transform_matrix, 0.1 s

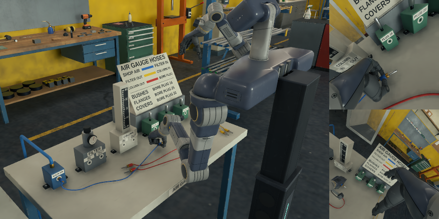R 458 -185 490, 0 0 -100, 100 0 0, 96, tips 15 -12 123, 21 106 124, 4 106 125, -13 107 122, -28 104 102. L 505 -18 15, -1 -10 -99, -100 2 1, 0, tips 18 -36 105, 18 -58 107, 6 -43 69, -10 -41 61, -21 -40 55. Base. Camera -366 933 850, 60 -68 -43, -74 -67 1
right matrix: 0.000 1.000 -0.002 0.458 1.000 0.000 0.000 -0.185 0.000 -0.002 -1.000 0.490; gripper: 0.096; thumb: 0.015 -0.012 0.123; index: 0.021 0.106 0.124; middle: 0.004 0.106 0.125; ring: -0.013 0.107 0.122; little: -0.028 0.104 0.102
left matrix: -0.016 -1.000 -0.012 0.505 -0.994 0.017 -0.103 -0.018 0.103 0.010 -0.995 0.015; gripper: 0.000; thumb: 0.018 -0.036 0.105; index: 0.018 -0.058 0.107; middle: 0.006 -0.043 0.069; ring: -0.010 -0.041 0.061; little: -0.021 -0.040 0.055
base: 0.000 0.000 0.000

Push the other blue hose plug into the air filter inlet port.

right matrix: 0.000 1.000 -0.002 0.458 1.000 0.000 0.001 -0.185 0.001 -0.002 -1.000 0.490
left matrix: 0.175 -0.982 -0.073 0.506 -0.970 -0.159 -0.185 0.026 0.170 0.103 -0.980 0.034; gripper: 0.001; thumb: 0.020 -0.051 0.096; index: 0.022 -0.043 0.097; middle: 0.006 -0.043 0.067; ring: -0.010 -0.041 0.059; little: -0.021 -0.041 0.054
